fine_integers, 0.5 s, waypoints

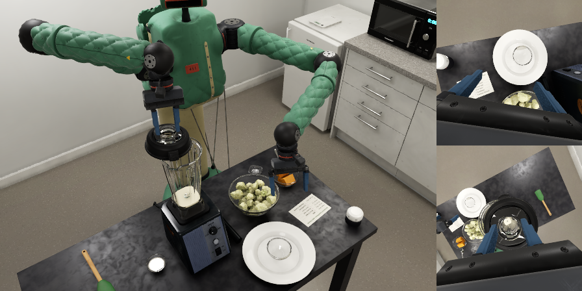R 751 -454 558, 29 -15 -95, -25 -97 8, 49. L 932 -102 227, 38 -18 -91, -42 -91 0, 110. Camera 1597 -787 1267, -65 39 -66, 54 84 -4
75113,-45442,55826,29689,-3597,4634,4913,93183,-10177,22731,29056,-6465,6429,10978

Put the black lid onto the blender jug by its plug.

76172,-43144,54396,29483,-3535,4461,3037,93138,-10240,22775,29059,-6469,6433,10978
